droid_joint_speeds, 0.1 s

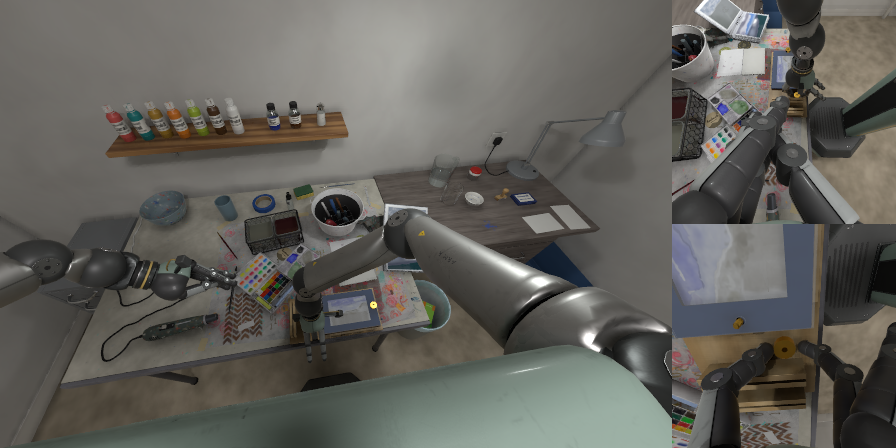R joints 64 -2 -126 76 -50 -17 -9, 363 30 27, -1 1 -100, -100 1 1, 26, tips 0 -20 145, 23 102 129, 0 23 148, -23 101 131. L joints 70 80 -93 115 -43 26 123, 411 235 324, 1 -74 -68, -100 4 -6, 0, tips 0 -22 143, 23 -3 154, 0 -32 158, -23 -10 156. Torso joints 907. Base. Head -9 52. Camera 128 -9 888, 61 -9 -78, -15 -99 0

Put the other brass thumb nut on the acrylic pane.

[0.00, 0.00, 0.00, 0.00, 0.00, 0.00, 0.00, 0.96, 0.000, 0.033, -0.023, 0.000, -0.029, 0.023, 0.000, -0.076, -0.032, 0.000, -0.027, 0.021, 0.00, 0.00, 0.00, 0.00, 0.00, 0.00, 0.00, 1.00, 0.000, 0.000, 0.000, 0.000, 0.000, 0.000, 0.000, 0.000, 0.000, 0.000, 0.000, 0.000, 0.000, 0.000, 0.000, 0.00, 0.00, 0.00]
